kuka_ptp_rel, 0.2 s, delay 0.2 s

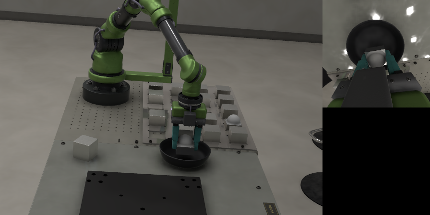R joints -25 44 8 82 -24 64 17, 434 254 41, 0 0 -100, 0 -100 0, 50. Camera 1815 90 733, -92 6 -39, 3 100 8

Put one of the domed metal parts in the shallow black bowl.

PTP_REL {A1 -0.03, A2 0.43, A3 -0.03, A4 0.01, A5 0.10, A6 -0.53, A7 0.22}
GRIP(40.5)
